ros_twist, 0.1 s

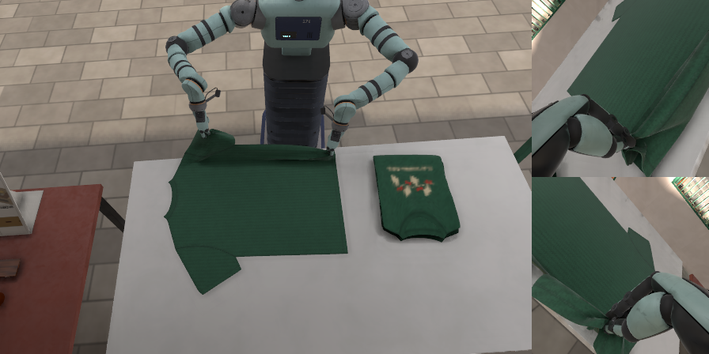R 566 -346 155, -12 -1 -99, 99 11 -12, 0, tips 12 30 105, 18 40 105, 4 42 105. L 574 141 70, -13 -1 -99, -97 22 13, 0, tips 11 -40 103, 17 -36 103, 2 -46 107. Base. Camera 1399 -29 1284, -49 -6 -87, -5 100 -4

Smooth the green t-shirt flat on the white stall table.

right_twist: {linear: {x: 0.117, y: 0.009, z: 0.027}, angular: {x: 0.02, y: 0.10, z: 0.00}}
right_gripper: {position: 0.000}
right_thumb: {thumb_x: 0.000, thumb_y: 0.000, thumb_z: 0.000}
right_index: {index_x: 0.000, index_y: 0.000, index_z: 0.000}
right_middle: {middle_x: 0.000, middle_y: 0.000, middle_z: 0.000}
left_twist: {linear: {x: 0.036, y: 0.003, z: 0.011}, angular: {x: 0.03, y: 0.10, z: 0.27}}
left_gripper: {position: 0.000}
left_thumb: {thumb_x: 0.000, thumb_y: 0.000, thumb_z: 0.000}
left_index: {index_x: 0.000, index_y: 0.000, index_z: 0.000}
left_middle: {middle_x: 0.000, middle_y: 0.000, middle_z: 0.000}
cmd_vel: {linear: {x: 0.000, y: 0.000}, angular: {z: 0.00}}
